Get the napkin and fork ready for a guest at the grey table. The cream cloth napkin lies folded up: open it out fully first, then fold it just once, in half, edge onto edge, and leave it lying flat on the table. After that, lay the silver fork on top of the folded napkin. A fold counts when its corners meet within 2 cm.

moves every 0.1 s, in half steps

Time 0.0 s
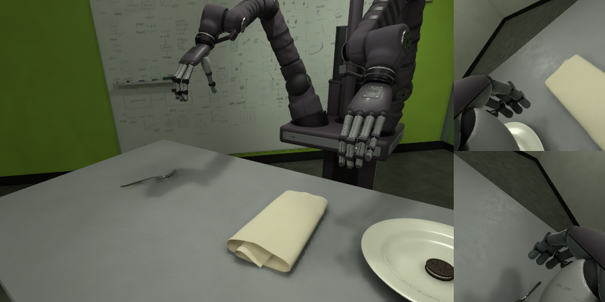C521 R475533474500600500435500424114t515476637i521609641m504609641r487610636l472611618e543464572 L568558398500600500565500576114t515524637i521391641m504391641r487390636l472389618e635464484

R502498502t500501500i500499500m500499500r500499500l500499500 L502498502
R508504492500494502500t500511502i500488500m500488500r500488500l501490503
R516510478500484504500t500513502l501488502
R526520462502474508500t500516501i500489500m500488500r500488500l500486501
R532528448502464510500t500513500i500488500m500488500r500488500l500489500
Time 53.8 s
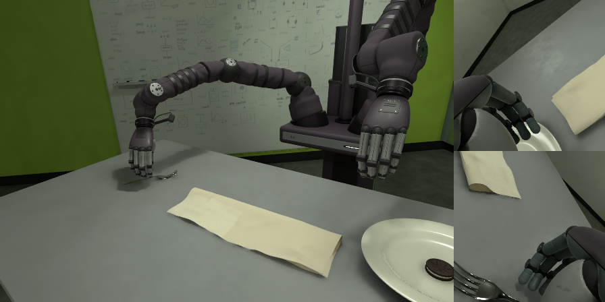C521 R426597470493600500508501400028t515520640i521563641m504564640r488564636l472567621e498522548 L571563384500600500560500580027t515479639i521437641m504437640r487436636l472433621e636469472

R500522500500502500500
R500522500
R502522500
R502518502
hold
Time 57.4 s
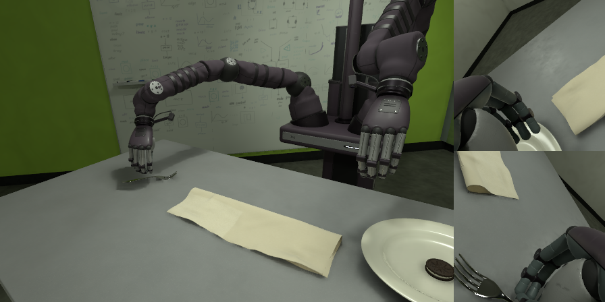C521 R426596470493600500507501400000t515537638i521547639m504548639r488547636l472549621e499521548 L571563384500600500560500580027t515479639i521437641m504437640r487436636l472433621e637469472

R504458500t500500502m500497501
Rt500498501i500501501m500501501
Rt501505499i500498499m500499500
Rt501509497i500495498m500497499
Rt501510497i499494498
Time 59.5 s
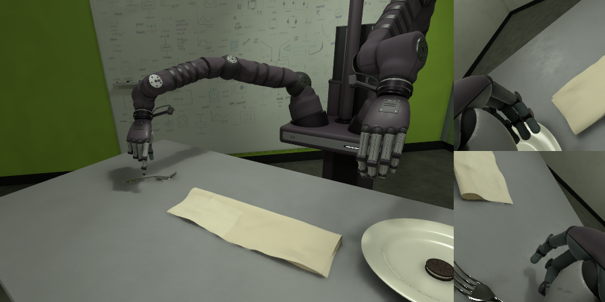C521 R426590470493600500506501400073t515482639i515604640m507535580r492532570l477531563e499520548 L571563384500600500560500580027t515479639i521437641m504437640r487436636l472433621e636469472

R488524502498516494500t500511500i500487500
R492516502498512496500t500508499i500487498
Rt501513491i500487493
R500502502t500514483i500486484
Rt500509485i500488485
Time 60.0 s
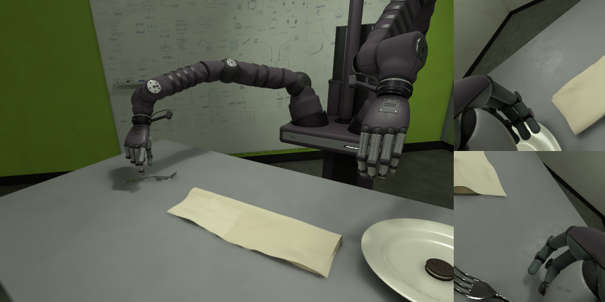C521 R424594470497600500497500400033t516508630i515578631m507535580r492532570l477531563e499523547 L571563384500600500560500580027t515479639i521437641m504437640r487436636l472433621e636469472

Rt499510492i500490492
Rt501511498i501490498
Rt501510500
Rt500500499i500498499m500500498r500500499l500500499
Rt499498499i500496500m500500499r499500500l501500500
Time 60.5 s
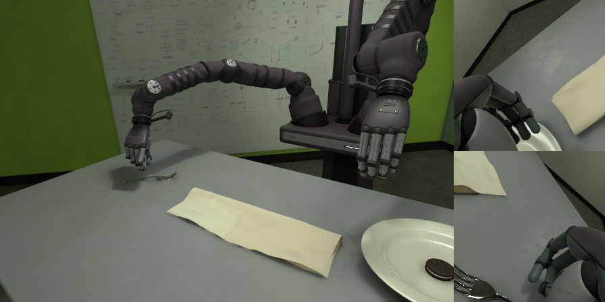C521 R424594470497600500497500400013t516521622i516564622m507535580r492532570l477531563e499523547 L571563384500600500560500580027t515479639i521437641m504437640r487436636l472433621e636469472

Rt500499499
Rt500502500m500500501
Rt501504500
Rt500500501l499500500
Rt500502500i500496499m500500499r501500498l499500498
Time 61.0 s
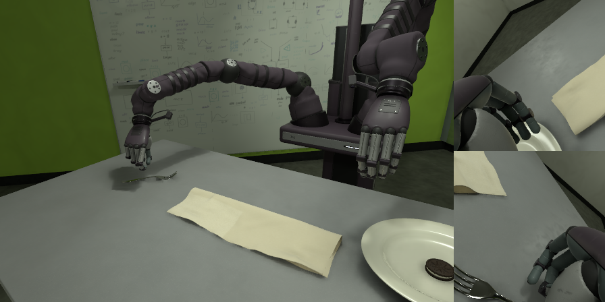C521 R424594470497600500497500400011t516522621i516561623m507535580r491532570l478531563e499523547 L571563384500600500560500580027t515479639i521437641m504437640r487436636l472433621e636469472

Rt500501500i500499500m499500500r501500500l499500500
Rt500503499i500497499m500500498r500500498l500501499
Rt500501500i500499500m500500501r500500501l500500501
Rt500501500i500501500
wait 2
R502512500
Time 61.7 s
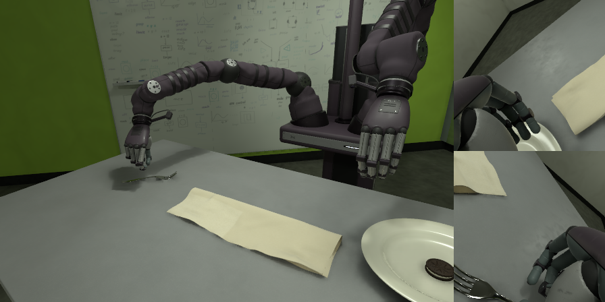C521 R424594470497600500497500400008t516524621i516560623m507535580r491532570l477531563e499523547 L571563384500600500560500580027t515479639i521437641m504437640r487436636l472433621e636469472

R500526500
R498538500
R498540500
R500536500
R502530500
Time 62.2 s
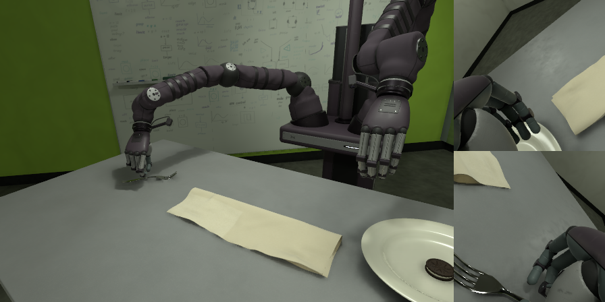C521 R423601470497600500497500400008t516524621i516560623m507535580r491532570l477531563e498527546 L571563384500600500560500580027t515479639i521437641m504437640r487436636l472433621e636469472

R502526500
R502522500
R502514502
hold
hold
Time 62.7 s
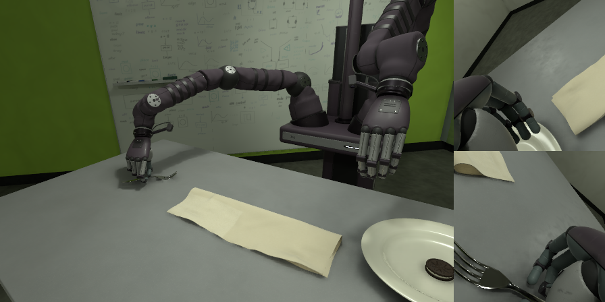C521 R423606470497600500497500400008t516524621i516560623m507535580r491532570l477531563e498529545 L571563384500600500560500580027t515479639i521437641m504437640r487436636l472433621e637469472

hold
hold
R502498500
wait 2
R504500500
hold
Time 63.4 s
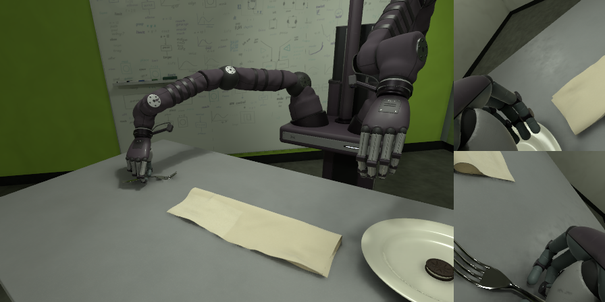C521 R423606470497600500497500400008t516524621i516560623m507535580r491532570l477531563e498530545 L571563384500600500560500580027t515479639i521437641m504437640r487436636l472433621e636469472

R502502502
hold
R502502502
hold
R502500500
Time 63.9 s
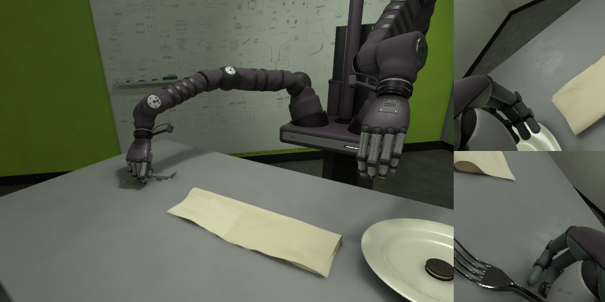C521 R423607470497600500497500400008t516524621i516560623m507535580r491532570l477531563e498530545 L571563384500600500560500580027t515479639i521437641m504437640r487436636l472433621e636469472

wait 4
R502500502
hold
R502502502
hold
R504502502
hold
Ri500500501
Rt501500501
hold
hold
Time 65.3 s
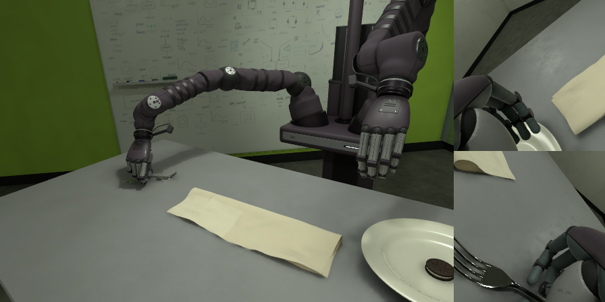C521 R423607470496600500497499400007t516525622i516560622m507535580r491532570l477531563e498530545 L571563384500600500560500580027t515479639i521437641m504437640r487436636l472433621e636469472

Rt501505500i500496501
R502502502
Ri500495500
R502502502i500495500
R502500502t500501500
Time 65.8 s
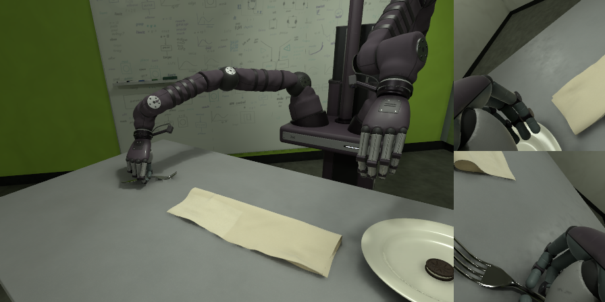C521 R423607470497600499497499400000t517529621i517554622m507534580r491532570l477531563e498531545 L571563384500600500560500580027t515479639i521437641m504437640r487436636l472433621e636469472

Rt500502500i500496500
Rt500503500i500496500
Rt500503500i500496500
R504502502t500499500i500499500
Rt500501499i500498499m500501498r500500498l500501498
Rt500502498i500497498m500500496r500500496l500501497
R502500502t501504499i501496499m500500496l500501497
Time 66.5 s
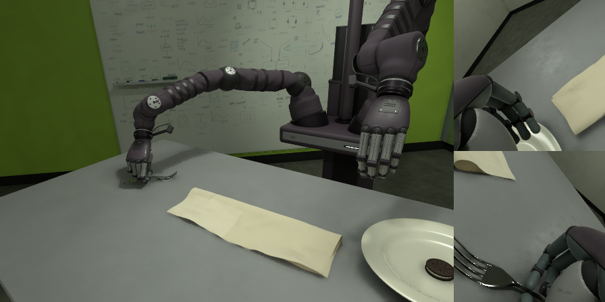C521 R423607470497600499497499400000t517531621i517550622m507535577r491532567l477532560e498530545 L571563384500600500560500580027t515479639i521437641m504437640r487436636l472433621e636469472

Rm500500496r500500496l500501497
R502500502m500500496r500501496l500501497
Rt500504499m500500496l500501497
Rm500500496r500501497l500501497
Rm500501497r500501497l500501497
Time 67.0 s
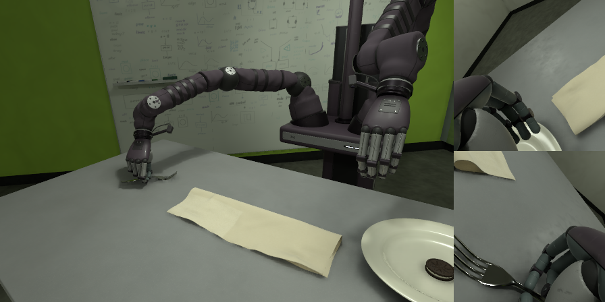C521 R423607470497600499497499400000t517532621i518550622m507535570r491534561l477534555e498531545 L571563384500600500560500580027t515479639i521437641m504437640r487436636l472433621e636469472

hold
Rm500502498r499502498
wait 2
R504494502
R504490502
R504482502
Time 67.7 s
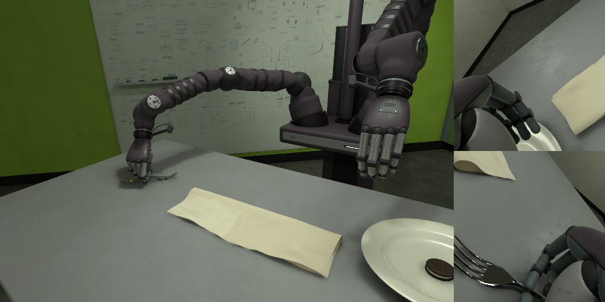C521 R423607470497600500497499400000t517532621i518550623m507537568r490536559l477535554e498530545 L571563384500600500560500580027t515479639i521437641m504437640r487436636l472433621e636469472

R502476502
R504472502
R504472500
R504472500
R504472502
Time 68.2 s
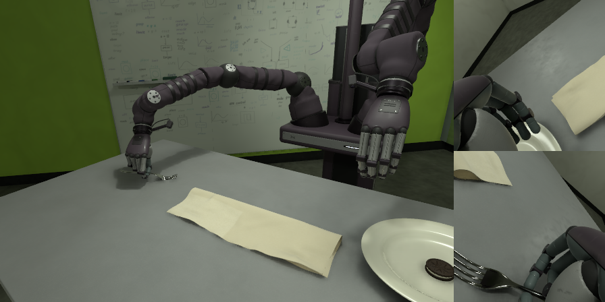C521 R423602470497600500497500400000t517532621i518550623m507537568r490536559l477535554e498527546 L571563384500600500560500580027t515479639i521437641m504437640r487436636l472433621e637469472

R504474502
R504474502
R502474502t501504499i500496498
R502474502i500497498
R502480502t500501500i500498500m500499501r500499501
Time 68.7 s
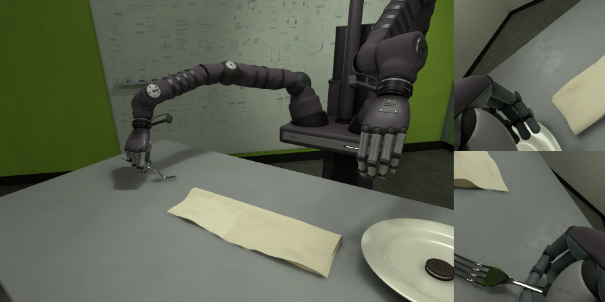C521 R423597470496600500497500400000t517535621i518548622m507537568r490536559l477535554e498525546 L571563384500600500560500580027t515479639i521437641m504437640r487436636l472433621e637469472

Ri500499500m500499502r500499502l500499501
Rm500499503r501499503l500499502
Ri500498499m500500503
Rr500499502
Rl500500501
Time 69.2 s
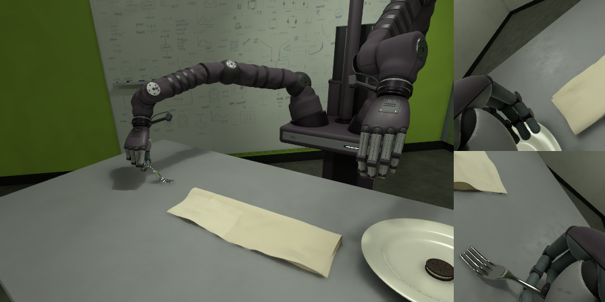C521 R424596470497600500497500400000t517535621i518548622m507536571r491534562l477534556e499524546 L571563384500600500560500580027t515479639i521437641m504437640r487436636l472433621e636469472

Rm500500501
hold
R504496500
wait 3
R502506502
R502514502
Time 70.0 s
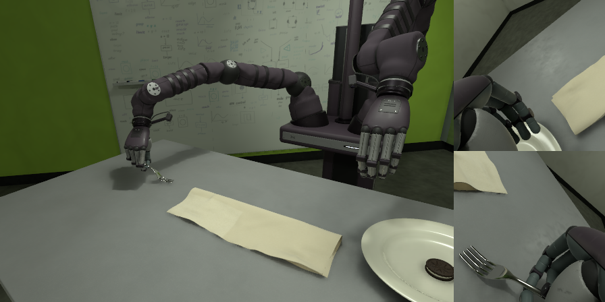C521 R424596470497600500497500400000t517535621i518547622m507536571r491534563l477534556e499524546 L571563384500600500560500580027t515479639i521437641m504437640r487436636l472433621e637469472

R502522502
R502524500
R502524500
R502524500
R502524500
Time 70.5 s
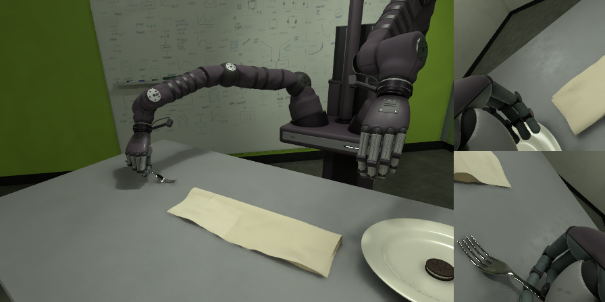C521 R424602470497600500497500400000t517535621i518547622m507536571r491534563l477534556e498527546 L571563384500600500560500580027t515479639i521437641m504437640r487436636l472433621e636469472

R502526500
R502524500
R502522500
R502514500t500497500i500503500m500500502r500500502l500499502
Rt499491501i499511500m499499506r500499505l500498504
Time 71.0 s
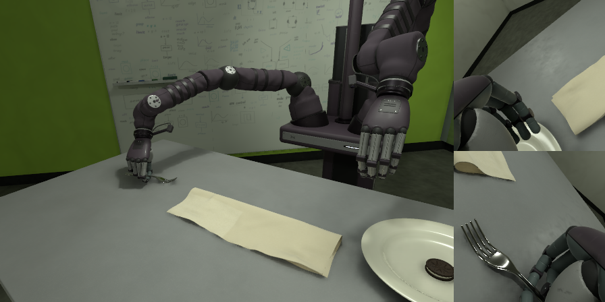C521 R424607470497600500497500400000t517533621i517549622m507536573r491534564l477533558e498530545 L571563384500600500560500580027t515479639i521437641m504437640r487436636l472433621e637469472

Rt499487501i498516500m499499507r500499506l500499505
Rt499488502m500500506r500499505l500499504
R502498502t499494500i499506500
Rt499497499
hold
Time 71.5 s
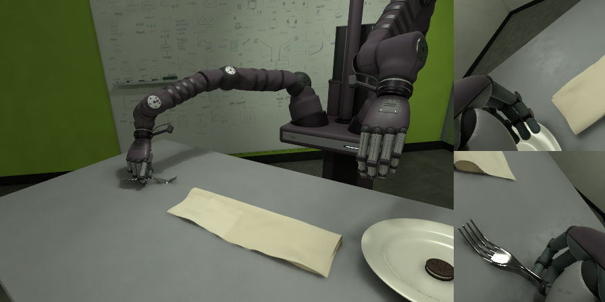C521 R423607470497600500497500400015t515520621i516564622m507535580r491532570l477531563e498530545 L571563384500600500560500580027t515479639i521437641m504437640r487436636l472433621e637469472

R504496502
R504486502
R504472502
R504458502
R506450502
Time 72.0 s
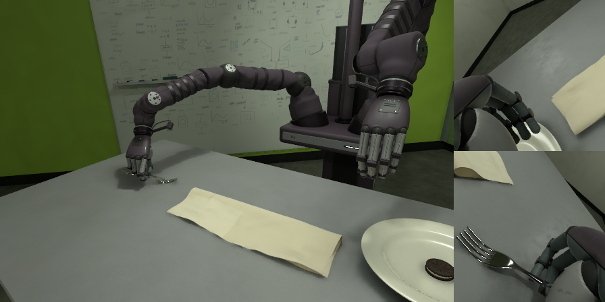C521 R424603470497600500497500400015t515519621i515564623m507535580r491532570l477531563e498528546 L571563384500600500560500580027t515479639i521437641m504437640r487436636l472433621e636469472

R504450504
R506458504
R504472502
hold
hold
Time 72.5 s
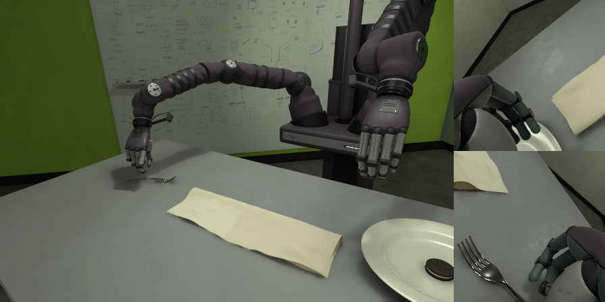C521 R424597470497600500497500400015t515519621i515564623m507535580r491532570l477531563e499524547 L571563384500600500560500580027t515479639i521437641m504437640r487436636l472433621e636469472

R502496502
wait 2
Rt500500502i500502502
Rt501493510i500508507m499501513
Rt501478517i501522514m498518540
Rt503463514i505533514m498551554
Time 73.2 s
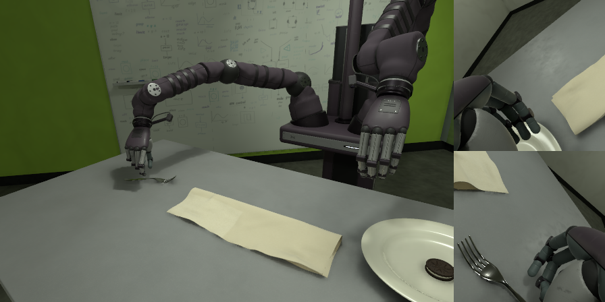C521 R424597470497600500497500400032t516509633i515576632m505538600r491532570l477531563e499523547 L571563384500600500560500580027t515479639i521437641m504437640r487436636l472433621e636469472

Rt500466505i507532509m500560540
Rt499481498i506519503m501546516
Rt498494497i504509500m502527502
Rt499498499m501514500
hold
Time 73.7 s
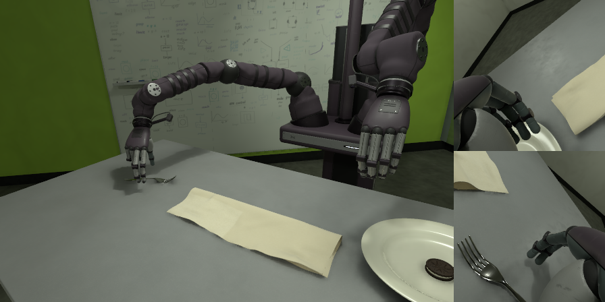C521 R424597470497600500497500400114t515476637i524609640m506609640r491532570l477531563e499524547 L571563384500600500560500580027t515479639i521437641m504437640r487436636l472433621e636469472

hold
hold
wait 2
R506496496502506500500t500508502i500495500m500495500
R508498494502512498500t500519502i500488500m500488500
R512496490500518496500t500517502i500488500m500487500
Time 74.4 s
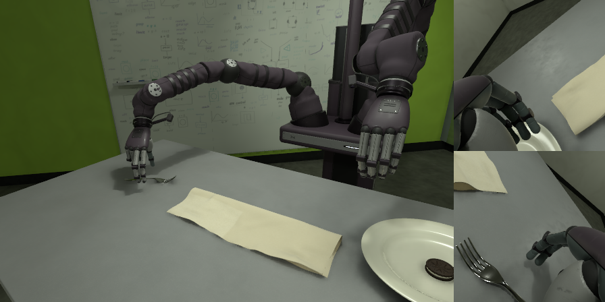C521 R425597470497600500494500400103t515485639i524603641m506603640r491532570l477531563e499523547 L571563384500600500560500580027t515479639i521437641m504437640r487436636l472433621e636469472

R512498492500520496500t500512500i500488500m500488500
R512498490500520496500t500508500i500488500m500488500
R510498490500518498500t500510500i500488500m500488500
R508496494500512498500t500512500i500488500m500488500
R506498498t500511500i500488500m500488500
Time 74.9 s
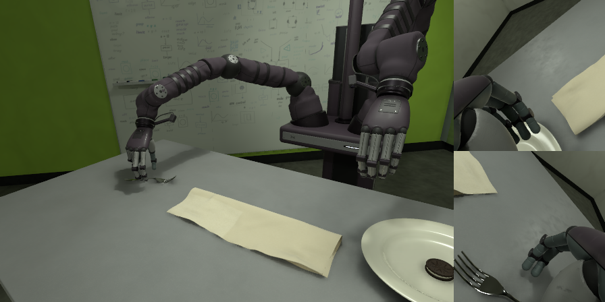C521 R426596468500600501482501402063t515505640i524583641m506583640r491532570l477531563e500518547 L571563384500600500560500580027t515479639i521437641m504437640r487436636l472433621e636469472

Rt500508500i500488500m500488500
Ri500488500m500488500
Rt500504500i500488500m500488500
Rt500504500i500495500m500495500
Rt500506500i500495500m500495500
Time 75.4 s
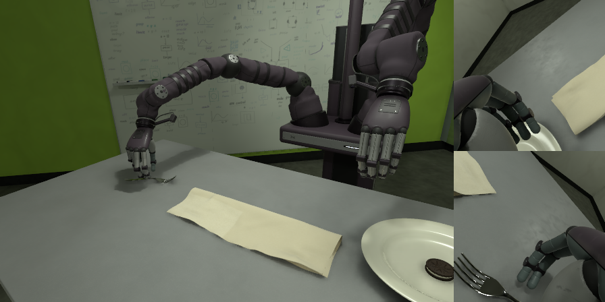C521 R427597468500600501481501402035t515515640i524564641m506564640r491532570l477531563e500518547 L571563384500600500560500580027t515479639i521437641m504437640r487436636l472433621e636469472

Rt500507500
Rt500504500m500498500
Rt499500500
Rt500504499i499498499m500498499r500500498l500501498
Rt500502500i499500500m500499500r501500500l501500500
Rt500503500i500498500m500499500r500500499
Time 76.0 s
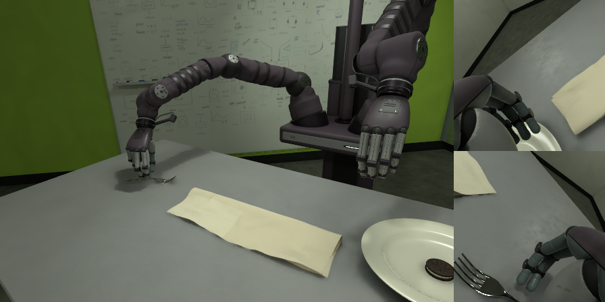C521 R427597468500600501481501402023t515522639i523561640m506561640r491532569l478532562e500518547 L571563384500600500560500580027t515479639i521437641m504437640r487436636l472433621e636469472

Rt500505499i500497499m500498499r500501497l500501497
Rt500500501i500501500m500501500r500500501l499500500
Rt500498501l500500501
hold
Rt500499500l500500501
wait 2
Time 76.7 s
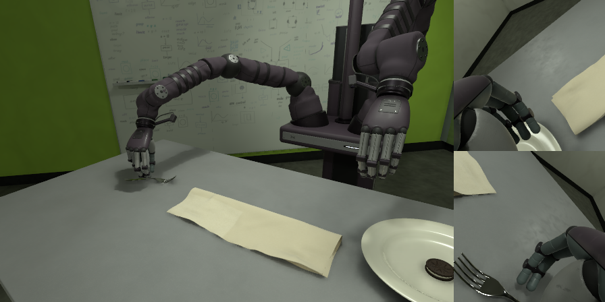C521 R427597468500600501481501402024t515522640i523562640m506562640r491532570l478532563e500518547 L571563384500600500560500580027t515479639i521437641m504437640r487436636l472433621e636469472

R502504500
R504510500
R504516500
R504518500500500498500
R502520502
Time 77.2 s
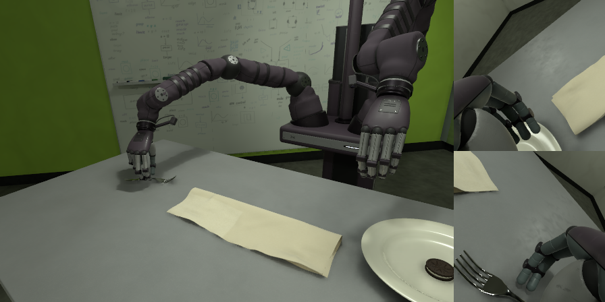C521 R427599468501600501481501402024t515522640i523562640m506562640r491532570l478532563e500519547 L571563384500600500560500580027t515479639i521437641m504437640r487436636l472433621e636469472

R502518502
R502518502
R502516500498500500500
R504512500
hold
